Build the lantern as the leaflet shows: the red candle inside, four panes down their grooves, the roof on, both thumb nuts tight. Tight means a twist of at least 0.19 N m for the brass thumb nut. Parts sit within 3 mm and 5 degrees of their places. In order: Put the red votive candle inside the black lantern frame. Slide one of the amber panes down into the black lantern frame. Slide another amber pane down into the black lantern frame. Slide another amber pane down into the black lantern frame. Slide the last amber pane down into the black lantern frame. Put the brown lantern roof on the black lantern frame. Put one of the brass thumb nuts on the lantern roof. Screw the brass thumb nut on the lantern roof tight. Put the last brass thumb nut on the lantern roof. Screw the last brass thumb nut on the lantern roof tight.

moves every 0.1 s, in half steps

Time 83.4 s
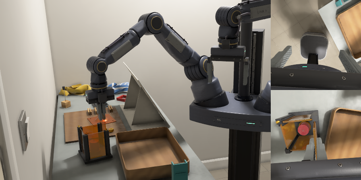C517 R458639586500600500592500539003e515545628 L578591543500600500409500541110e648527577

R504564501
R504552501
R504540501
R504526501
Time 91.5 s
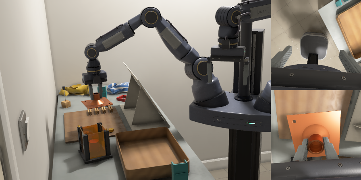C517 R446633642500600501592499540034e516540651 L578591543500600500409500541110e648527577

R505498369500502500500
R505498366
R507498367
R505498371499500501500
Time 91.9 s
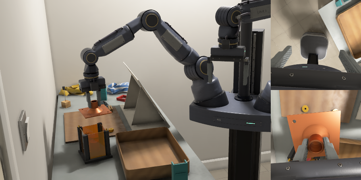C517 R447634614500600501592499539034e514543640 L578591543500600500409500541110e648527577

R504498370
R504498376
R505500385
R505504417499502501500
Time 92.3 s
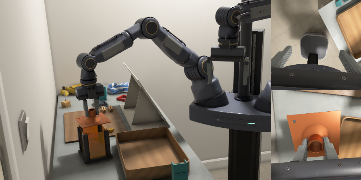C517 R448634588500600501592499539034e511550627 L578591543500600500409500541110e648527577

R503508446
R502506476
R503500492
R504496501500500500500
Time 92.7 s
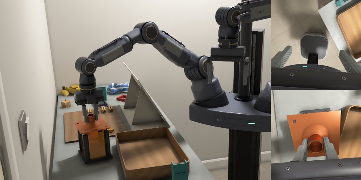C517 R448636581500600501592500538034e510554623 L578591543500600500409500541110e648527578

hold
hold
R504498504
R506502509
R506504509
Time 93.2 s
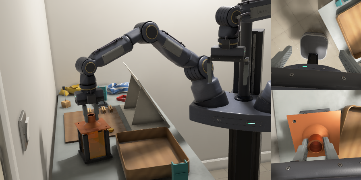C517 R448636581500600501592500538034e510553623 L578591543500600500409500541110e648527577

R503506506
R501508501
R503510500
R503508500
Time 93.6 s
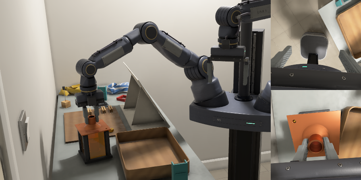C517 R448639582500600501592500538034e510554623 L578591543500600500409500541110e648527577

R504506501
hold
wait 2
R503498500500500500514
R503498500500500500511
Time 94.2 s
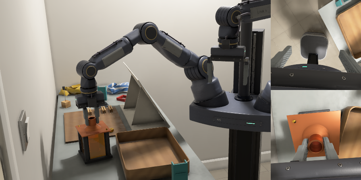C517 R448640582500600501592500538034e509554623 L578591543500600500409500541110e648527577

hold
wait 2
R503498503
hold
hold
